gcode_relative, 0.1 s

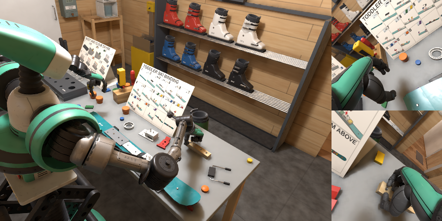R 628 -231 22, -5 1 -100, 100 0 -5, 8, tips 17 31 107, 18 63 108, 6 43 74, -10 40 66, -22 39 59. L 432 302 170, 0 0 -100, -100 0 0, 52, tips 15 -13 124, 24 -80 125, 6 -80 126, -10 -40 66, -21 -39 59. Base. Camera -129 -749 817, 61 57 -55, 70 -71 5

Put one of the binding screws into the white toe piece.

T1 G91 G1 X0.0 Y0.0 Z-1.0
